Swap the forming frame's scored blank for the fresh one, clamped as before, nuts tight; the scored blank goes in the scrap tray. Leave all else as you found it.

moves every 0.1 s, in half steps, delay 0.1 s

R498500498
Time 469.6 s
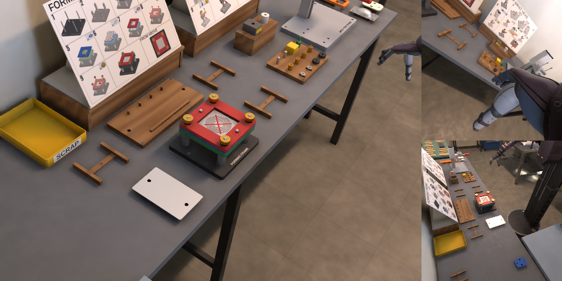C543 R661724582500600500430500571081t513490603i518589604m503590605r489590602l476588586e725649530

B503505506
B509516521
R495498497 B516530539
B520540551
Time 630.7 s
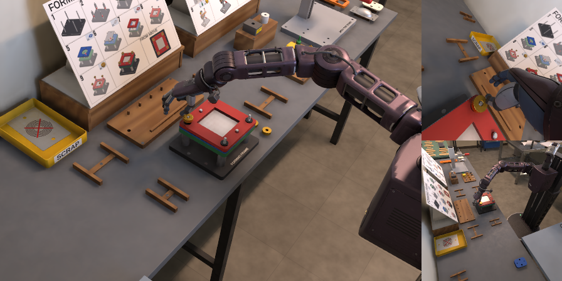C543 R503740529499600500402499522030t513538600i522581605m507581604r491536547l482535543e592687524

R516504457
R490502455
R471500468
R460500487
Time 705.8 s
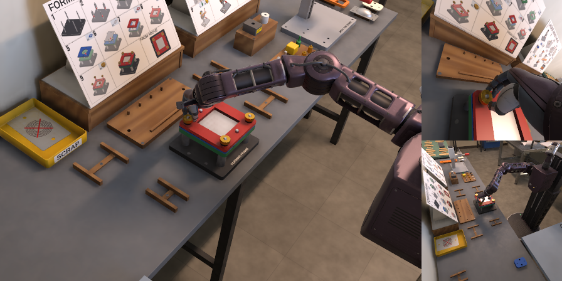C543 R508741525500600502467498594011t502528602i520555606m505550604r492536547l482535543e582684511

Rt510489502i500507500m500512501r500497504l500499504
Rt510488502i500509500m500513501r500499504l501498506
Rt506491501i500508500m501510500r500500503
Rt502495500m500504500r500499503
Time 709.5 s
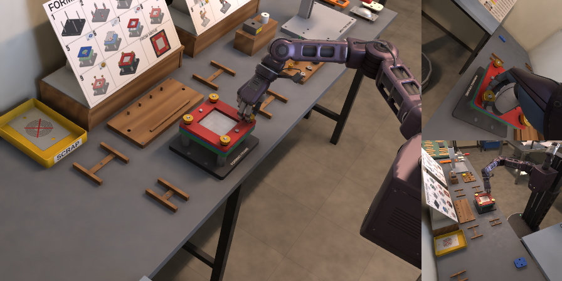C543 R550741532501600500429501430019t513523604i520555605m504556605r492533552l483533547e630692545

R502502500500592502500r500500498l500500498
R500502500500598502500t504526490i498488496m501487495r500500498l500500498e541460502
R500502502500592502500t508528488i497486495m500484493r500500498
R500502502500592500500t510528488r500501498l500501498e510476499
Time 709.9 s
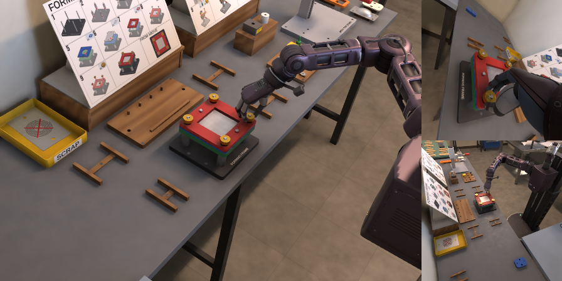C543 R550741531500600500401500484018t506524603i521554605m505557605r492533550l482533545e637685545

R498502502500594500500t512526489i497488496e492500499
R499500504500598500500t513525490i497489496m500484493
R501500504502608500500t514523491i497490496r499501499l500501499e450494491
R501500504502600500500t515522492m501486494
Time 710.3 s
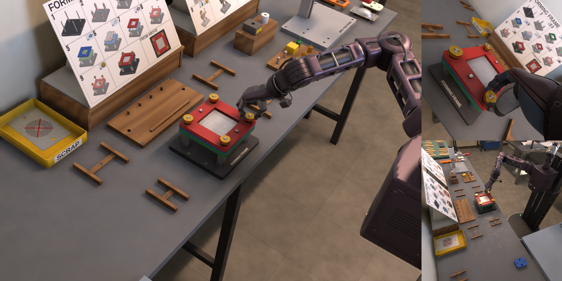C543 R550741532500600499413501549017t506526603i521556605m504554604r492534548l482534544e634684545

R500498498502562502500t514519493m501491496e458488490
R497498492i498486496m501496499r500501499l500501499
Rt514518494
hold
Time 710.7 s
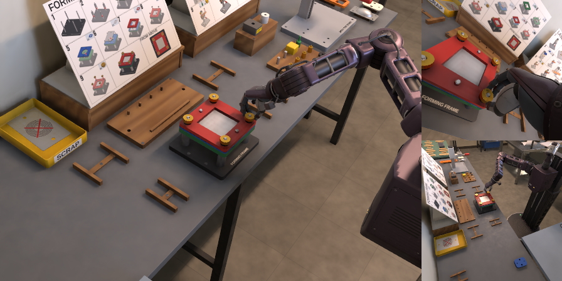C543 R551741533499600500429499570015t507526603i520556605m505551603r491536547l482535543e629683543

Rt513515495i498488496m500497499r500501500
Rt506506499i499495499m500499500
Rt500499500i500501500m500501500r500499500
Rt500497500i500503500m500503500r500499500
Rt501496500i500505500m500504500
Rt505490501i500509500m500511501r500499502l500499501
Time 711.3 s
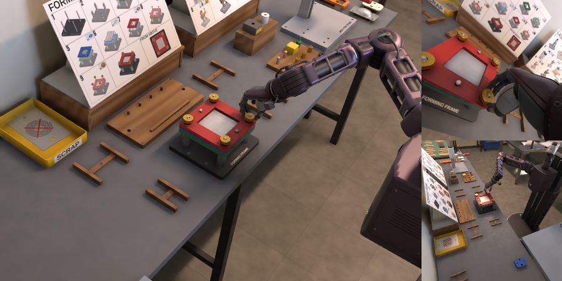C543 R550741533499600500429499570020t505523603i521558605m505554604r492535547l482535542e628683543

Rt507489501i499505500m501511500r500499505l501498505
Rt506492501m501509500r500499504l500499503
Rt503498501m501503501l500500504
Rr500500502l500499503
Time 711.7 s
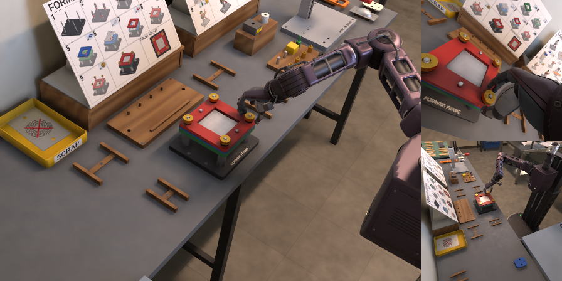C543 R550741532499600500429500570040t512513604i520564605m505566604r492534551l482534546e628683543

R500498498l501499503
R496478501500496498500m500499500r500500502l501499502
R487452506500488498500r500500502
R467454521500460500500l500500501
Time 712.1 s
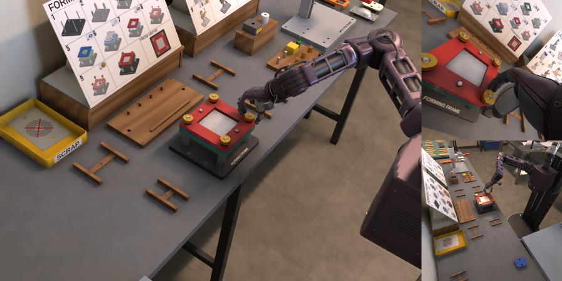C543 R550740532500600500428500570038t512514605i520564605m506565606r492534553l482533549e628682543

R442476536500428500500r500500502
R432496546500414500500
R432500546500416502500
R435498543500420502500
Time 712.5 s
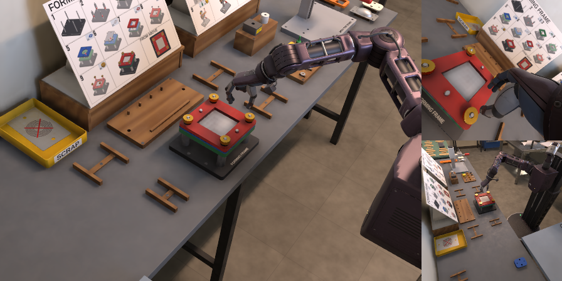C543 R539734540501600499404501529038t512514605i520564605m506565605r492534555l482533550e626683543

R441498540502424502500
R444502536502426502500
R457520526501442504500
R474542514
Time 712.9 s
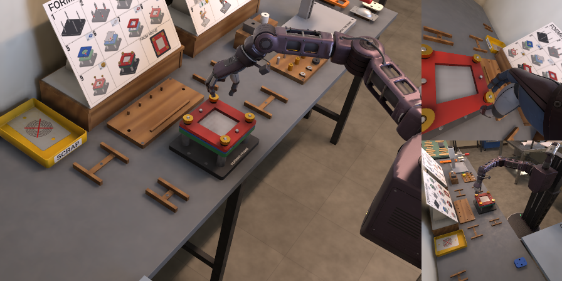C543 R527734548501600500403501477038t512514605i520564605m506565605r492534555l482533550e611692538

R491542505500492502500
R498522502
R500504498502500500500
hold
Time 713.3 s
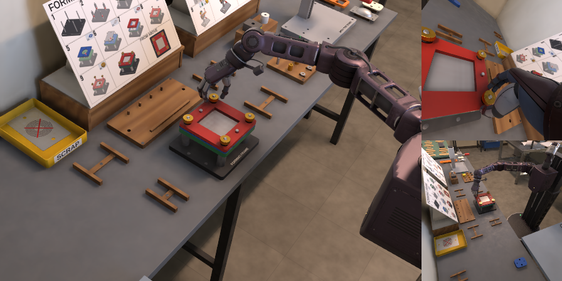C543 R524741550500600499405500470038t512514605i520564605m506565605r492534555l482533550e608696536

hold
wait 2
R502498498
hold
R502498498
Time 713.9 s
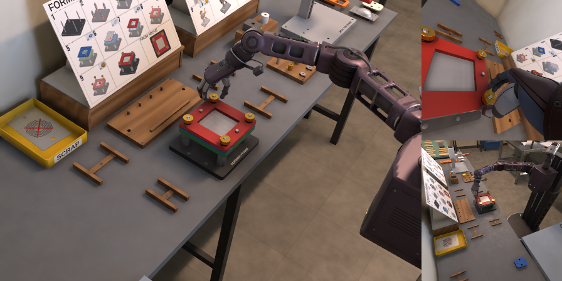C543 R525741550500600500405500470038t512514605i520564605m506565605r492534555l482533550e608695536

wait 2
Rt500507500i500493500m500492500
Rt501505499i500498500m500497499
Rt501517497i500492499m499492498r500500498l500500498
Rt500504500i500495500m500495500r499500500l501500500
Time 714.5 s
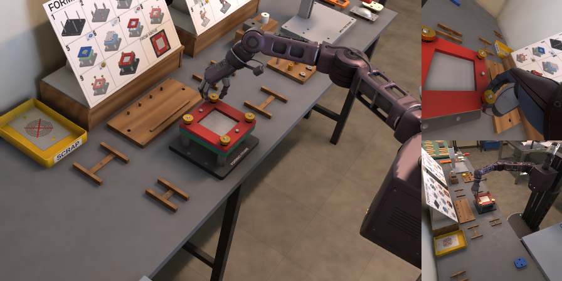C543 R525741550500600500405500470026t513521604i520560605m505559604r492534555l482533550e608695536

Rt500497501m500496501r500500501
Rt500502500i500499500m500499500r500500501l500500501
Rt502519494i499494498m499494497r500500498l500500499
Rt503531487i498487495m499487494l500500498
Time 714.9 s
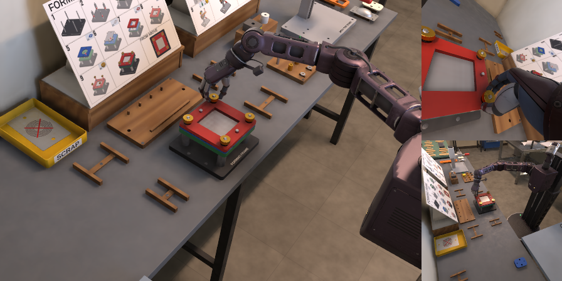C543 R524741550500600500405500470023t513521605i520556605m505557605r492534555l482533550e608695536

R502498498500508500500t503533485i498484494m499485493r500500497
R500498498502542500500t503532485i498482494m500483493l501500498
R498496500502574500500r500500498l501501498
R500498500500592502500t503532485r500500498
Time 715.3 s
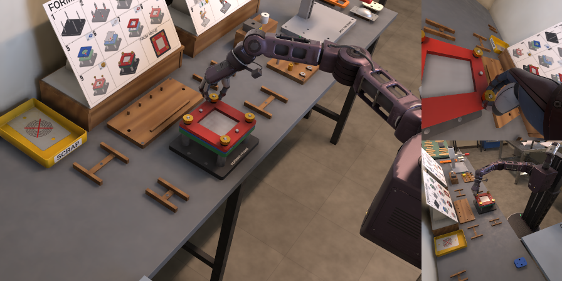C543 R525741550501600501400501495019t514524604i520555605m506556605r492534552l483533547e612692538

R500498500500596502500i498484494r500500498l500500498
R500498498500600502500t502530487i498485495m499485494r500500498l500500498
R500498498500606500500t503527488i498487495m499486494r500500498
R500498500500614500500t504524490i497489496m498488495r500501498l500500498e449480467
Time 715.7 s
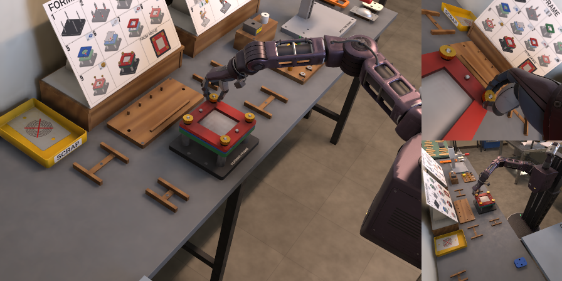C543 R524741549500600500414500551019t511524604i521554605m506557605r492534550l482533545e612686538

R500498500500618500500t505521493i497491497m498489496l500501498e431484453
R502498500500602502500t506520493i498492497m498488495r500501499e430482449
R502496500502560502500t509520494m500490496r500501499
R504496499l500501500
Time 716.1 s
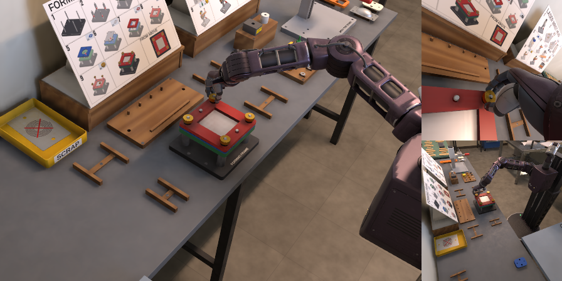C543 R524741549500600500472500596019t507524603i521554604m505556605r492535548l482534543e598682529

Rt511523492i497491497m500488495
Rt512524491i497490497r499501499
Rt510520493i497491497m499490496
Rt503509498i499495499m500497499r500500499
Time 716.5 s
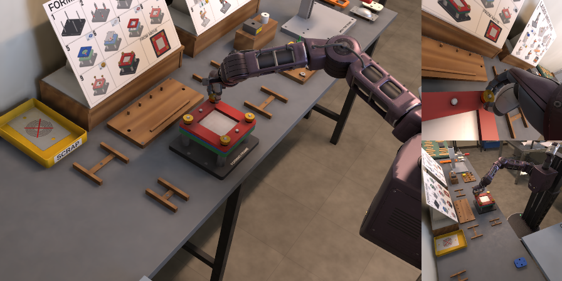C543 R525741550500600501474499596019t510523604i521555605m505554604r491536547l482535543e598682529

Rt497500500i501499500m500502501r501499500
Rt498498500i501502500m500505501
Rt499496499i501504499m500506500
Rt502491500i500509500m500509500r500499503l500498502
